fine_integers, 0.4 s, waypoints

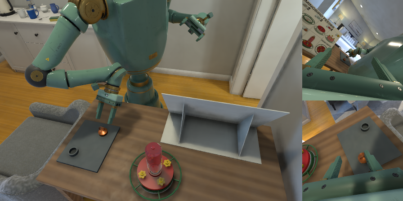R 220 -382 116, 22 -64 -73, -97 -25 -7, 62. L 205 221 306, 30 -95 8, -80 -20 57, 110. Base. Camera 767 -572 715, -55 47 -69, 69 72 -6
21983,-38245,11564,20377,-16267,8644,6178,20543,22103,30581,14910,-5107,10181,11000,0,0,0

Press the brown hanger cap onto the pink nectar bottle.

18918,-38359,8597,20699,-14775,8749,6178,20563,22096,30572,14910,-5101,10181,11000,-10,-26,3
